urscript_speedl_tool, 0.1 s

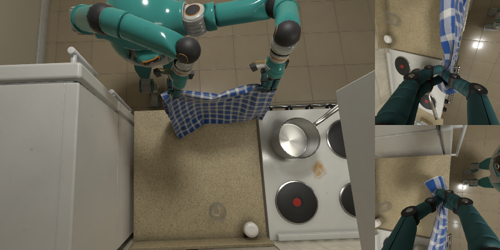R -60 835 284, -24 95 -19, -11 17 98, 0, tips 0 1 144, 12 5 149, -12 18 144. L 276 839 300, -1 93 -36, -10 36 93, 0, tips 0 16 143, 12 3 144, -12 3 144. Camera 1152, -1 98 19, 100 1 0

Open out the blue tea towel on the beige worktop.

speedl(in_tool([0.023, 0.135, -0.171, 0.11, -0.29, 0.07]), a=5) # right
rq_move(255) # right
set_thumb([0.000, 0.000, 0.000]) # right
set_index([0.000, 0.000, 0.000]) # right
set_middle([0.000, 0.000, 0.000]) # right
speedl(in_tool([-0.008, 0.087, -0.198, 0.63, 0.02, 0.03]), a=5) # left
rq_move(255) # left
set_thumb([0.000, 0.000, 0.000]) # left
set_index([0.000, 0.000, 0.000]) # left
set_middle([0.000, 0.000, 0.000]) # left
